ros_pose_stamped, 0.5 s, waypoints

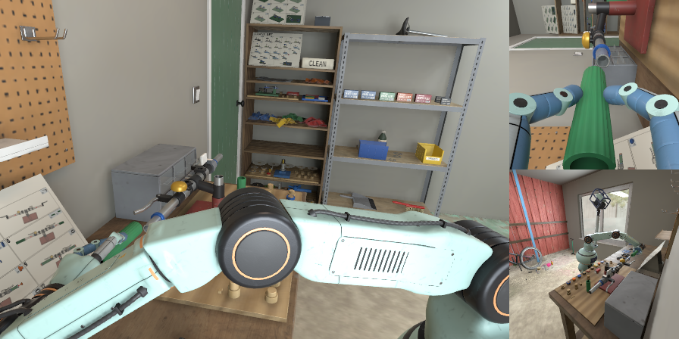R 611 5 1041, 3 -100 0, 51 2 -86, 25, tips 0 -21 146, 16 9 146, -19 11 146. Base. Camera 251 492 1410, 17 -93 -34, -98 -20 5
pose: {position: {x: 0.6110, y: 0.0053, z: 1.0411}, orientation: {x: 0.177, y: 0.686, z: -0.679, w: 0.194}}
gripper: {position: 0.0254}
thumb: {thumb_x: 0.0000, thumb_y: -0.0212, thumb_z: 0.1456}
index: {index_x: 0.0164, index_y: 0.0094, index_z: 0.1456}
middle: {middle_x: -0.0193, middle_y: 0.0105, middle_z: 0.1460}
base: {forward: 0.0000, left: 0.0000, turn_left: 0.000}

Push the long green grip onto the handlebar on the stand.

pose: {position: {x: 0.5967, y: -0.0112, z: 1.0251}, orientation: {x: 0.173, y: 0.677, z: -0.686, w: 0.201}}
gripper: {position: 0.0109}
thumb: {thumb_x: 0.0000, thumb_y: -0.0026, thumb_z: 0.1364}
index: {index_x: -0.0058, index_y: -0.0023, index_z: 0.1326}
middle: {middle_x: 0.0047, middle_y: -0.0044, middle_z: 0.1310}
base: {forward: 0.0000, left: -0.0002, turn_left: 0.000}
